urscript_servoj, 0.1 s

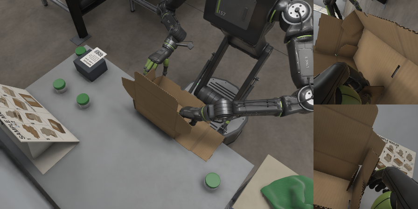R joints -1 37 -36 136 -22 -64 70, 419 -145 858, 51 20 -84, 86 -17 48, 74, tips 15 2 125, 20 90 126, 4 91 125, -13 92 122, -27 88 109. L joints 60 43 -76 94 83 -40 -63, 530 99 825, 49 -6 -87, 9 100 -1, 0, tips 16 -45 121, 22 -57 125, 3 -55 123, -12 -53 121, -27 -53 109. Torso joints 392. Base. Camera 959 356 1801, -38 -36 -85, -66 75 -2
servoj([-0.0111, 0.6422, -0.6285, 2.3696, -0.3761, -1.1090, 1.2213]) # right
rq_move(59) # right
set_thumb([0.015, 0.002, 0.125]) # right
set_index([0.020, 0.090, 0.126]) # right
set_middle([0.004, 0.091, 0.125]) # right
set_ring([-0.013, 0.092, 0.122]) # right
set_little([-0.027, 0.088, 0.109]) # right
servoj([1.0544, 0.7534, -1.3252, 1.6434, 1.4527, -0.6976, -1.1034]) # left
rq_move(255) # left
set_thumb([0.016, -0.045, 0.121]) # left
set_index([0.022, -0.057, 0.125]) # left
set_middle([0.003, -0.055, 0.123]) # left
set_ring([-0.012, -0.053, 0.121]) # left
set_little([-0.027, -0.053, 0.109]) # left
set_torso([0.392])
set_base([0.000, 0.000, 0.0000])

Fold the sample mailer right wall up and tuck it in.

servoj([0.0032, 0.5730, -0.6818, 2.3107, -0.5687, -1.0626, 1.1956]) # right
rq_move(80) # right
set_thumb([0.015, 0.005, 0.125]) # right
set_index([0.021, 0.086, 0.126]) # right
set_middle([0.004, 0.086, 0.125]) # right
set_ring([-0.013, 0.088, 0.122]) # right
set_little([-0.028, 0.087, 0.109]) # right
servoj([1.0402, 0.7444, -1.3370, 1.6199, 1.4564, -0.6988, -1.1179]) # left
set_thumb([0.020, -0.075, 0.103]) # left
set_index([0.019, -0.036, 0.115]) # left
set_middle([0.004, -0.047, 0.120]) # left
set_ring([-0.012, -0.050, 0.120]) # left
set_base([0.000, 0.000, 0.0001])
